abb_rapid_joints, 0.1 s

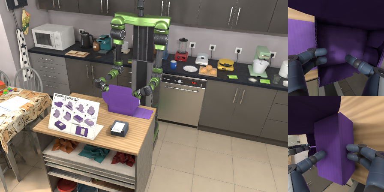R joints 13 -4 95 83 -87 74, 513 -113 76, 38 61 -70, 1 -76 -65, 48, tips 0 -33 130, 12 32 131, -12 32 130. L joints 0 6 95 62 -92 93, 521 74 70, 12 -37 -92, -4 -93 37, 40, tips 0 29 130, 12 -28 131, -12 -28 131. Torso joints 728. Base. Camera 2192 637 1249, -82 -22 -52, -28 96 4
T_ROB_R: MoveAbsJ [13.1,-3.6,95.1,83.4,-86.6,74.5], vmax, fine, tool0;
T_ROB_R: g_MoveTo 48.3;
T_ROB_R: Set_thumb [0.0,-33.2,129.7];
T_ROB_R: Set_index [11.5,31.7,130.8];
T_ROB_R: Set_middle [-11.5,32.5,130.4];
T_ROB_L: MoveAbsJ [0.4,5.6,95.4,62.0,-91.8,93.2], vmax, fine, tool0;
T_ROB_L: g_MoveTo 40.0;
T_ROB_L: Set_thumb [0.0,29.0,129.6];
T_ROB_L: Set_index [11.5,-28.2,131.0];
T_ROB_L: Set_middle [-11.5,-27.9,130.5];
Set_torso [728.0];
Set_base [0.0,0.0,0.0];

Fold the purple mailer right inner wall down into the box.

T_ROB_R: MoveAbsJ [9.1,-5.0,100.3,73.0,-84.6,72.9], vmax, fine, tool0;
T_ROB_R: g_MoveTo 48.4;
T_ROB_R: Set_thumb [0.0,-33.3,129.7];
T_ROB_R: Set_index [11.5,31.9,130.8];
T_ROB_R: Set_middle [-11.5,32.3,131.0];
T_ROB_L: MoveAbsJ [0.8,5.8,93.6,63.1,-91.6,92.1], vmax, fine, tool0;
T_ROB_L: g_MoveTo 43.9;
T_ROB_L: Set_thumb [0.0,29.1,129.5];
T_ROB_L: Set_index [11.5,-33.2,134.0];
T_ROB_L: Set_middle [-11.5,-30.5,132.0];
